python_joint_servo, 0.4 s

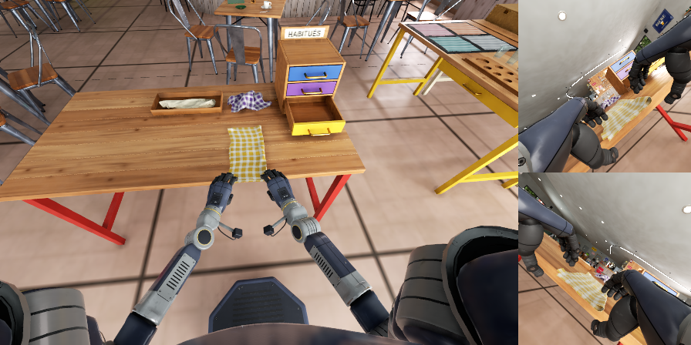R joints -50 -15 27 89 26 7 -19, 494 -75 27, 67 24 -71, 67 24 71, 52, tips 15 14 124, 21 80 125, 3 80 126, -13 81 122, -27 83 109. L joints -61 -15 33 89 60 9 -51, 494 58 27, 66 -24 -71, -67 25 -70, 52, tips 15 -13 124, 21 -80 125, 4 -80 125, -12 -81 122, -28 -83 109. Torso joints 592. Base. Head -6 54. Camera 104 -7 663, 58 -6 -81, -10 -100 0
right.servo_j([-0.866, -0.264, 0.471, 1.560, 0.462, 0.114, -0.332])
right.gripper.move(0.052)
right.move_thumb(0.015, 0.014, 0.124)
right.move_index(0.021, 0.080, 0.125)
right.move_middle(0.003, 0.080, 0.126)
right.move_ring(-0.013, 0.081, 0.122)
right.move_little(-0.027, 0.083, 0.109)
left.servo_j([-1.060, -0.264, 0.568, 1.554, 1.049, 0.150, -0.886])
left.gripper.move(0.052)
left.move_thumb(0.015, -0.013, 0.124)
left.move_index(0.021, -0.080, 0.125)
left.move_middle(0.004, -0.080, 0.125)
left.move_ring(-0.012, -0.081, 0.122)
left.move_little(-0.028, -0.083, 0.109)
torso.move(0.592)
base.move(0.000, 0.000, 0.000)
head.move(-0.098, 0.949)

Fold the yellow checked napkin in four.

right.servo_j([-0.986, -0.262, 0.564, 1.481, 0.424, 0.194, -0.266])
right.gripper.move(0.053)
right.move_thumb(0.015, 0.013, 0.124)
right.move_index(0.021, 0.081, 0.125)
right.move_middle(0.004, 0.080, 0.125)
right.move_ring(-0.013, 0.082, 0.122)
right.move_little(-0.027, 0.084, 0.109)
left.servo_j([-1.262, -0.275, 0.704, 1.472, 0.921, 0.236, -0.704])
left.gripper.move(0.053)
left.move_index(0.021, -0.081, 0.125)
left.move_middle(0.004, -0.081, 0.125)
